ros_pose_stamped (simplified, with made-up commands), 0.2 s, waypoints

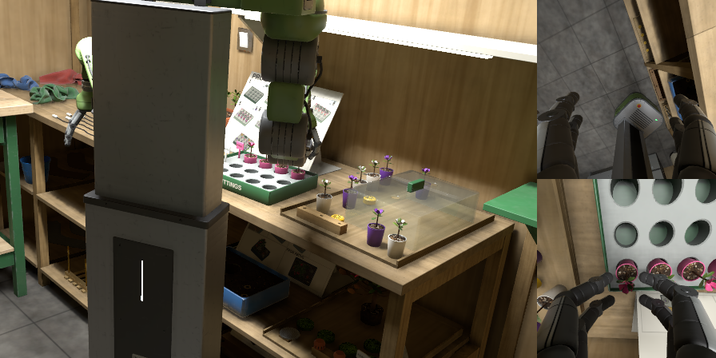R 538 -118 944, 12 -5 -99, 36 93 0, 35, tips 19 -26 147, 18 25 146, -18 26 146, -18 -26 146. L 332 461 948, 0 0 -100, 64 -77 0, 126, tips 18 74 147, 18 -74 147, -18 -74 147, -18 74 147. Base. Camera -1144 -560 1473, 90 29 -33, 33 -94 8
right_pose: {position: {x: 0.5377, y: -0.1182, z: 0.9444}, orientation: {x: 0.180, y: 0.982, z: -0.013, w: 0.062}}
right_gripper: {position: 0.0353}
right_thumb: {thumb_x: 0.0189, thumb_y: -0.0259, thumb_z: 0.1466}
right_index: {index_x: 0.0184, index_y: 0.0254, index_z: 0.1462}
right_middle: {middle_x: -0.0184, middle_y: 0.0260, middle_z: 0.1462}
right_ring: {ring_x: -0.0184, ring_y: -0.0256, ring_z: 0.1462}
left_pose: {position: {x: 0.3324, y: 0.4607, z: 0.9477}, orientation: {x: 0.940, y: 0.341, z: -0.001, w: 0.001}}
left_gripper: {position: 0.1261}
left_thumb: {thumb_x: 0.0184, thumb_y: 0.0740, thumb_z: 0.1466}
left_index: {index_x: 0.0184, index_y: -0.0741, index_z: 0.1465}
left_middle: {middle_x: -0.0184, middle_y: -0.0741, middle_z: 0.1465}
left_ring: {ring_x: -0.0184, ring_y: 0.0741, ring_z: 0.1465}
base: {forward: 0.0000, left: 0.0000, turn_left: 0.000}

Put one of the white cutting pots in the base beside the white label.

right_pose: {position: {x: 0.5408, y: -0.1230, z: 0.9618}, orientation: {x: 0.180, y: 0.982, z: -0.013, w: 0.061}}
right_gripper: {position: 0.0379}
right_thumb: {thumb_x: 0.0189, thumb_y: -0.0259, thumb_z: 0.1467}
right_index: {index_x: 0.0184, index_y: 0.0273, index_z: 0.1461}
right_middle: {middle_x: -0.0184, middle_y: 0.0262, middle_z: 0.1461}
right_ring: {ring_x: -0.0184, ring_y: -0.0258, ring_z: 0.1461}
left_pose: {position: {x: 0.3323, y: 0.4608, z: 0.9477}, orientation: {x: 0.940, y: 0.341, z: -0.001, w: 0.000}}
base: {forward: 0.0001, left: -0.0002, turn_left: 0.000}
